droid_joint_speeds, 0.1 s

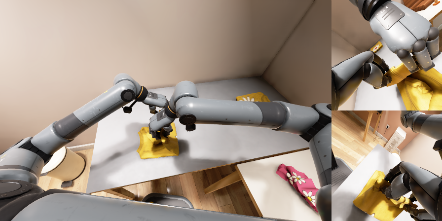R joints 64 48 -70 129 80 -63 -11, 373 47 933, 3 -14 -99, -21 97 -14, 7, tips 18 37 121, 25 60 123, 6 61 124, -13 57 121. L joints 25 50 -30 125 77 -67 -23, 476 66 933, 2 -13 -99, -21 97 -13, 5, tips 17 -38 122, 25 -59 124, 6 -60 124, -13 -56 121. Torso joints 658. Base. Camera 126 8 1407, 62 7 -78, 11 -99 0

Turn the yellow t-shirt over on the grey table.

[0.00, -0.33, -0.20, -0.19, -0.31, 0.04, 0.16, 1.00, 0.000, 0.000, 0.000, 0.000, 0.000, 0.000, 0.000, 0.000, 0.000, 0.000, 0.000, 0.000, -0.29, 0.18, 0.12, 0.00, 0.18, 0.19, -0.33, 1.00, 0.000, 0.000, 0.000, 0.000, 0.000, 0.000, 0.000, 0.000, 0.000, 0.000, 0.000, 0.000, -0.003, 0.000, 0.000, 0.00]
